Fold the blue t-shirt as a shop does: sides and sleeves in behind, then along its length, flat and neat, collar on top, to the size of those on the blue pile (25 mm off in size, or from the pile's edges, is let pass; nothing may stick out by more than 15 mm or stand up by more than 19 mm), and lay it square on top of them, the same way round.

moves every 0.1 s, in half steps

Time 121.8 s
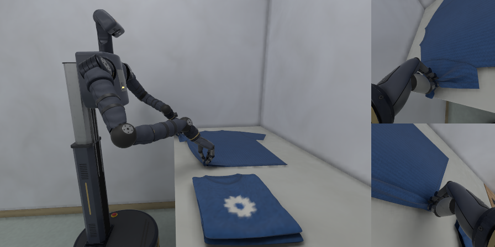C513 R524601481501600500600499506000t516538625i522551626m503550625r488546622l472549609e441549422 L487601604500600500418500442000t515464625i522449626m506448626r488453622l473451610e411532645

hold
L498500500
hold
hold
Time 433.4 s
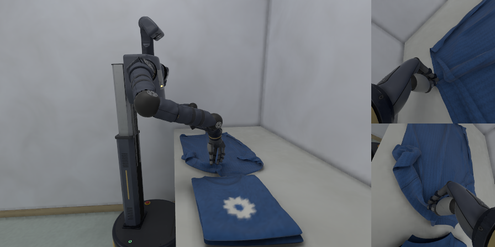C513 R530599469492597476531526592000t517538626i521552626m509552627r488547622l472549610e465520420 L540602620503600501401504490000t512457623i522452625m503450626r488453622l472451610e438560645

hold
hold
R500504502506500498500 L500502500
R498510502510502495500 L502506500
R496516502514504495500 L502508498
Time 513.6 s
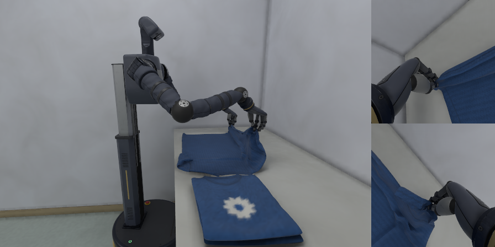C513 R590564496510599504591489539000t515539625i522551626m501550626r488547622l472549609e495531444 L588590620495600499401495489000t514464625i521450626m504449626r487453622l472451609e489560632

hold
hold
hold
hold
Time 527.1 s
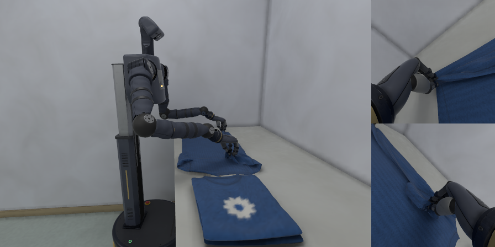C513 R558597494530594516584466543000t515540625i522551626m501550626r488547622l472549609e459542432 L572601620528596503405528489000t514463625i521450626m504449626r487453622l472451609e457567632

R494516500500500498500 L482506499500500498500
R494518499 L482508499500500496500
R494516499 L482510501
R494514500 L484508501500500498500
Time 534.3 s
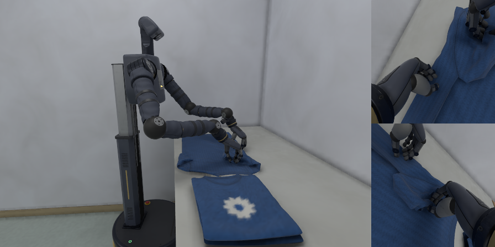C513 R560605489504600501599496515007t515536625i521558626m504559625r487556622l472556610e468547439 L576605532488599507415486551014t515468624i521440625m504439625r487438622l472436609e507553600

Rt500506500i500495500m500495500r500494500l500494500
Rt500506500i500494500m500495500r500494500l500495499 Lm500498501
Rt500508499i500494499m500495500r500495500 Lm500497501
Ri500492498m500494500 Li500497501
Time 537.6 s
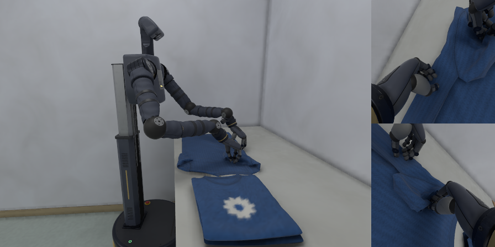C513 R560605489504600501599496515000t515541626i521554627m505552626r487547622l472549609e468547439 L576605532488599507415486551015t515468624i521438625m504438625r487438622l472436609e507553600

R500498498
R500486498500500498500 Li500498501
R498474496500498496500 Lt501497499i500499500m500499500r500505500l500505500
R494464495501494494500 Lt501492498i500502499m500501500
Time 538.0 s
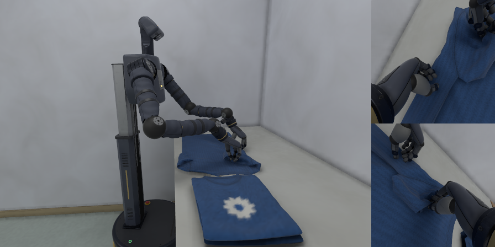C513 R559602488505600501599495516000t515541626i521554627m505553626r487547622l472549609e467546438 L576605532488599507415486551014t515467624i521439625m504439625r487439622l472437609e507553600

R489462493501494492500 Lt501489497i500504499m500502500
R487468493503492490500 Lt501488496i500505498m500503499
R483476493503492490500 Lt501493497i500504499
R479482490503492490500 Lt500499500i500501500r500501500l500501500
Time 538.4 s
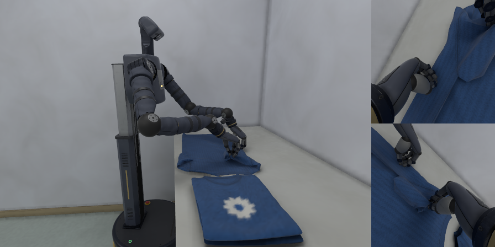C513 R557595487511599503597488520000t515541625i521554627m505553626r487547622l472549609e463542433 L576605532488599507415486551000t516455621i521443623m504442624r487443622l472441609e507553600

R475486490503492488500 Lt500504502i500499501m500499501
R475494490503492490500 Lt499505502i500498501
R477498492501494492500 Lt499505502r500501500
R488498495 Lt499504502l500501500
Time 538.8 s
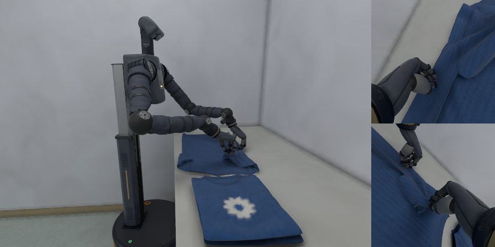C513 R553593485519598505595480526000t515541625i521554627m505553626r487547622l472549609e456539429 L576605532488599507415486551002t516459622i521443624m504441624r487444622l472442609e507553600

R496500498 Lt500504501i500498501
Lm500499501r500501500
hold
Lt500502501
hold
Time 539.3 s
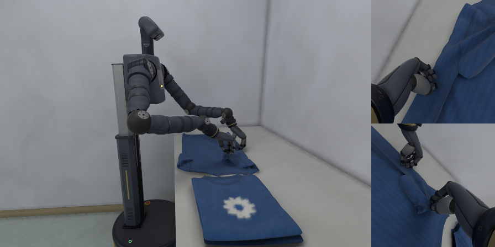C513 R552593485520598505594479526000t515541625i521554627m505553626r487547622l472549609e455538428 L576605532488599507415486551007t515464624i521442624m504441625r487445622l472443609e507553600

hold
hold
Ll500501500
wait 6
R496500500502500496500
R492502501503498494500
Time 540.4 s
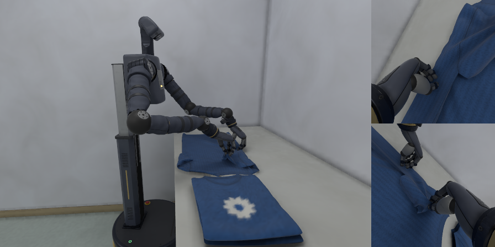C513 R552593485520598505594479526000t515541625i521554627m505553626r487547622l472549609e454539428 L576605532488599507415486551008t515464624i521442624m504441625r487445622l472444609e507553600

R492508501503496492500
R494510502503496488500t505541478
R494516504503498486500
R494520504505498488500
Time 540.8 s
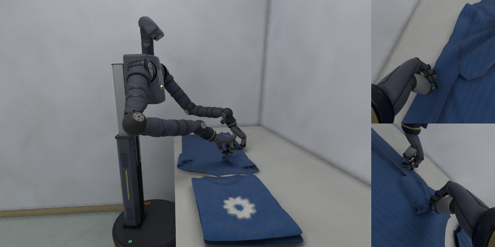C513 R550595486529595509591470528000t515541625i521554627m505553626r487547622l472549609e450540429 L576605532488599507415486551008t515464624i521442624m504441625r487445622l472444609e507553600

R496524502505498488500
R498526504503498488500
R500528504503500490500
R502524504503500492500
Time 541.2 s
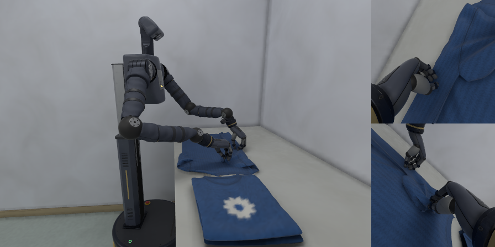C513 R550600486536593511588462528000t515541625i521555627m505553626r487547622l472549609e445545433 L576605532488599507415486551008t515464624i521442625m504441625r487445622l472444609e507553600

R502516502
R502506500500500498500
hold
hold
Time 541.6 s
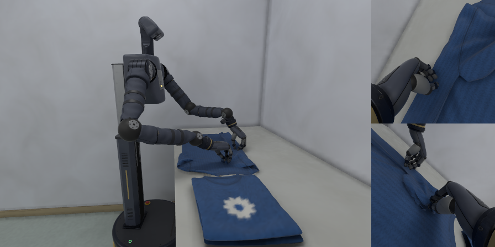C513 R550602487539591512587459527000t515541625i521555627m505553626r487547622l472549609e444547435 L576605532488599507415486551008t515464624i521442625m504441625r487445622l472444609e507553600

R498500500i498476489m500488494 L500494500
Rt503528486i499484493m500494496r500506500l499505501 L500488502
R496498500t501503496i500503499m499507499r500513500l499513502 L500482502
Rt500485499i499514500m500512499r499520500l500520501 L500478502
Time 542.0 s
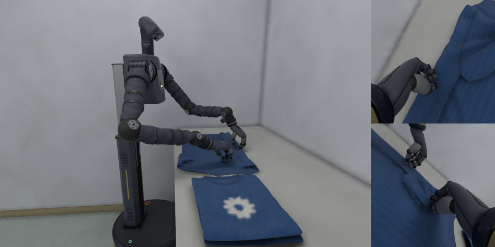C513 R550602487539591512587459527000t515541625i521556626m504555625r487553622l471555610e443547435 L576603532488599507415486551009t515464624i521441625m504441625r487445622l472444609e507553600

R496498500t500482500i500517500m500514500r500514500l501515500 L500474500t500504500i500498500m500498500r500493500l500493500
R496498500t500482501i500512499m500511501r501509500l501506499 L500474500
R496498500t500493500i500503499r501505500l501504499e501494494 L500476502l501494500
R496500500m500502500r500503500 L500478502
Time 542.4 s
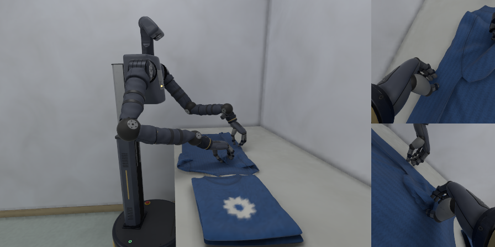C513 R549602487539591512587459527032t515523624i521571625m504570626r488569622l472569610e443547434 L576598532488599507415486551014t515468624i521439625m504439625r487439622l472437609e508552601

R498498500 L500480502
R496498500 L500484500
L498492500
hold
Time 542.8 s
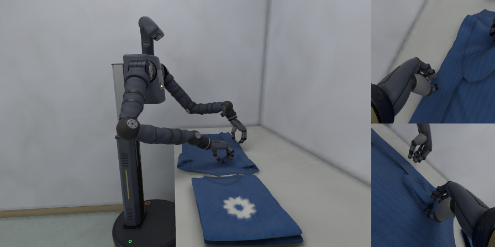C513 R548602487539591512587459527031t515524624i521570625m504570625r487570622l473572609e443546434 L576594533488599507415486551014t515468624i521439625m504439625r487438622l473436609e509552601

hold
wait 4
R500498502
hold
hold
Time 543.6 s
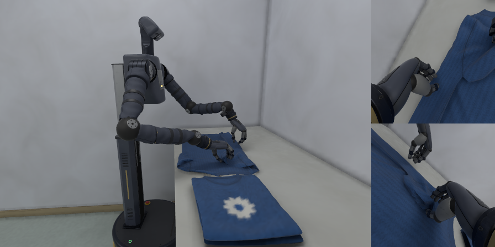C513 R549601487539591512587459527031t515524624i521570625m504570625r487570622l473572609e443546434 L576594533488599507415486551014t515468624i521439625m504439625r487438622l473436609e508552601

hold
R500480498498496504500 L497498508t500509500i500491500m500491500r500491500l500491500
R500462498497492510500 L491496515500498498500t500510500i500490500m500490500r500490500l500490500
R500458496495490514500 L488494519
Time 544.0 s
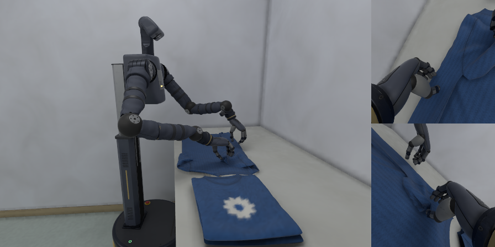C513 R548596487534593512588464531031t515524624i521570625m504570625r487570622l473572609e446541430 L575594535489599507415487551031t515476624i521430625m504430625r487430622l473428609e508553603

R498462498493488515500 L484494519498496498500
R496470498495484510500 L484492523498496498500
R492480499497478506500 L482492526500496498500
R490484499496474504500 L482492528500496496500
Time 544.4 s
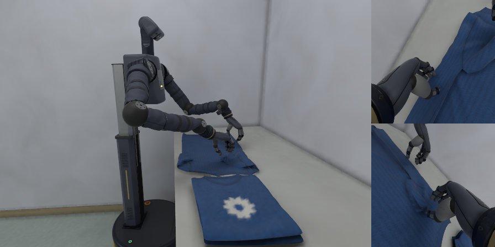C513 R547591486526596512585471545031t515524624i521570625m504570625r487570622l473572609e454529422 L571592540490599506413489548034t515478624i521429625m504429625r487428622l473426609e504555608

R486484499494472504500 L478492530498496496500
R482484499494472504500 L479490532498496498500
R478486498494470504500 L477490532498496498500
R474486496494468504500 L477492532500496498500
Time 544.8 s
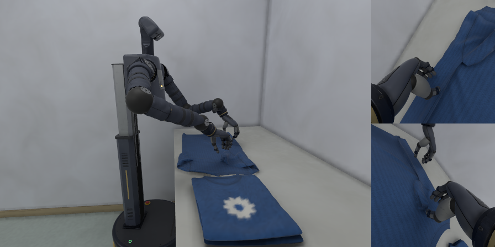C513 R543588486520597513574476563031t515524624i521570625m504570625r487570622l473572609e459517417 L567590546493600504412492546034t515478624i521429625m504429625r487428622l473426609e500558616

R470486497495470506500 L477492534500496496500
R464488497495470506500 L477490534498494496500e479504538
R460492499497468506500 L477490534498494498500
R456492500496468504500 L477490532498496498500
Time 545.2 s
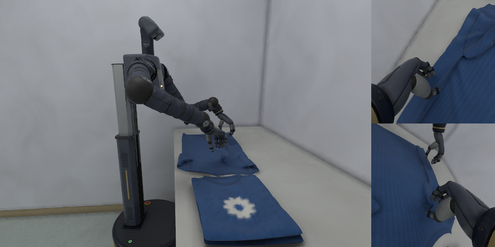C513 R535586485514598513560481577031t515524624i521570625m504570625r487570622l473572609e460507415 L563588553495600502410494543034t515478624i521429625m504429625r487428622l473426609e495559623

R454492500494468504500 L477490532500496496500
R452492500494470504500 L477492532500496496500
R450494500496472504500 L478492530498496498500
R452498498496474504500 L480492528498496498500
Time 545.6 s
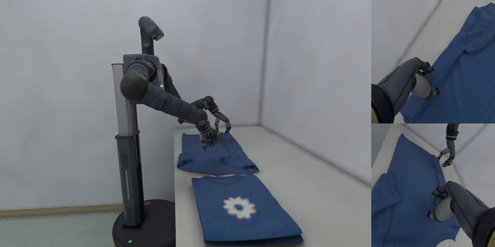C513 R523584485508599512540486591031t515524624i521570625m504570625r487570622l473572609e457505414 L557586560498600501408498540034t515478624i521429625m504429625r487428622l473426609e489560630

R454498498496476504500 L482492526500496498500
R456498498496478504500 L484494523500496498500
R458500497496480504500 L486494521
R460500499496482504500 L488494519500498498500
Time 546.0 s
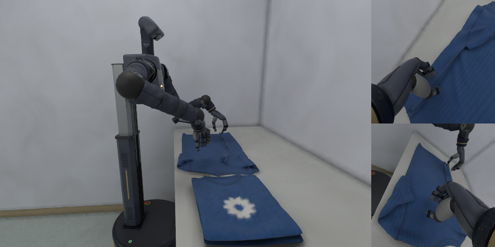C513 R514584484503599510525490596031t515524624i521570625m504570625r487570622l473572609e454503413 L554585565499600500407499537034t515478624i521429625m504429625r487428622l473426609e485560635

R466500499496484504500 L489496517500498498500
R480500500 L493498509
hold
hold
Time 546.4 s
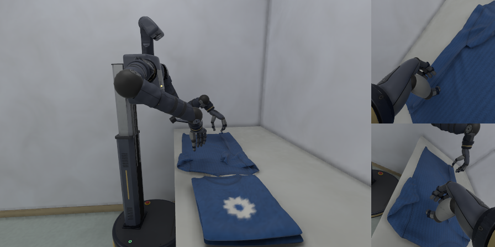C513 R510584484502600509520491598031t515524624i521570625m504570625r487570622l473572609e452502413 L553584567500600500407500537034t515478624i521429625m504429625r487428622l473426609e484560637

hold
hold
R513496491498500500500t500504500i500496500m500496500r500495500l500496500 L492500481498506498500t500505500i500495500m500495500r500495500l500495500
R526492478494502500500t500505500i500495500m500495500r500494500l500495500 L487500461496512498500t500508500i500492500m500492500r500492500l500492500
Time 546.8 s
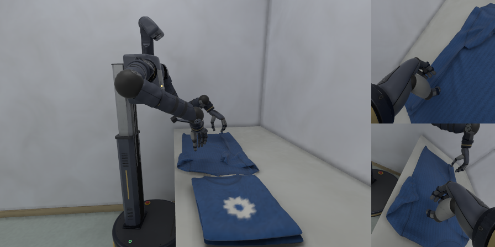C513 R512583483501600507520492598027t515526624i521567626m504568625r487567622l473569609e453502413 L552584564500600499408501540040t515480624i521426625m504426625r487425622l473423609e484560637

R536492471492502501500t500505500i500495500m500495500r500494500l500495500 L486500449496518496500
R539494467492502503500t500504500i500495500m500495500r500496500l500495500 L485500443496520496500
R545494466492502503500t500504500l500497500 L483500437494522497500
R549494466490502503500t500503499i500498499m500499499 L482500433494524497500
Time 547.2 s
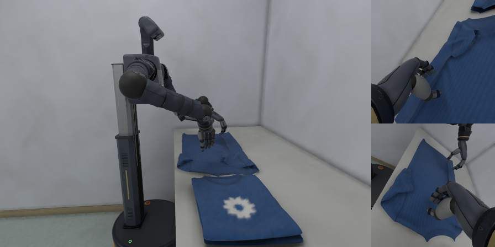C513 R521582476500600502522499598016t515531624i521562625m504562625r487562622l472564609e456503413 L548584551503600495415505553050t515485624i521421625m504421625r487420622l473419609e485561632

R554496469490502501500t501513496i500492497m500496498e531504505 L484500429494526495500
R558496471490504501500t500502500i500498500m500499500e539504509 L484502427492528495500
R560498477488504503500t500508498i500495499m500497500 L486502425492530495500
R563498485488504503500t501514495i500493498m500496499 L485502421492532495500
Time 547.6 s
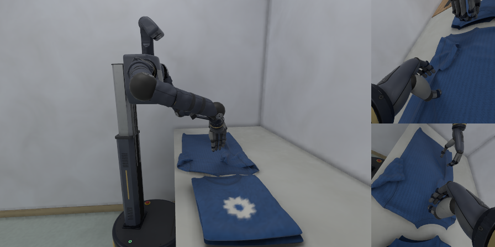C513 R533582469498600494524507597003t516540622i521556624m504559624r487562622l472564609e464505415 L545585535505599489429511570050t515485624i521421625m504421625r487420622l473419609e488562626

R570500496490502501500t499495502i500504501m500501501 L487502421492532495500
R575502504m500503501 L490502423491532493500
R583506511496500500500 L492504422491534493500
R590510515t500496501 L494506422492534495500
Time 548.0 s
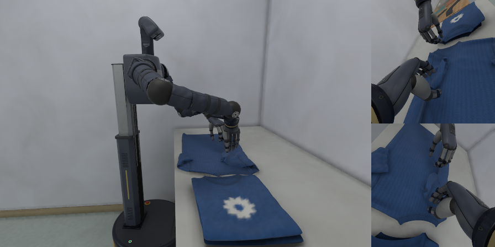C513 R550582470497599490525511596013t515533625i521561625m504561625r487562622l472564609e477510421 L543585517506598482449518584050t515485624i521421625m504421625r487420622l473419609e494561618

R592514516e576520548 L498506426490534495500
R590518519e575518554 L498506428490532495500
R582520519e569518556 L500506432491532493500
R570522518500500498500 L501506434491532493500
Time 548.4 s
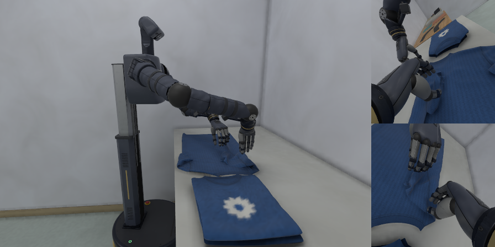C513 R569587474497599490525511596014t515533625i521561625m504561625r487562622l472564609e494514432 L542587501505597475473525593050t515485624i521421625m504421625r487420622l473419609e501557609

R551524514 L501506438492530495500
R537528511 L503508440492528497500
R521532508 L505518443494520497500
R509536507 L505532445496510498500
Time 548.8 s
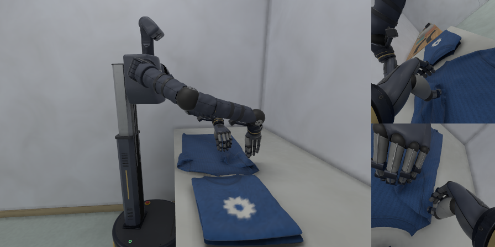C513 R576593476497599490525510596014t515533625i521561625m504561625r487562622l472564609e501518441 L543590488503595470490531595050t515485624i521421625m504421625r487420622l473419609e507553599

R502542506 L504546457e510484457
R500546506 L508552471e520478470
R500546504 L513552489500500498500e518480480
R500542504 L516546499e511486485
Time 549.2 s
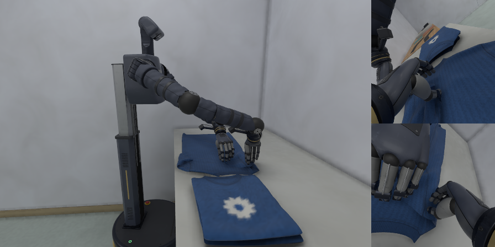C513 R576602477497599490525510596014t515533625i521561625m504561625r487562622l472564609e503523446 L545600483502595469491531595050t515485624i521421625m504421625r487420622l473419609e510549591

R500526502 L510526503e505494492
hold
L500502502
hold
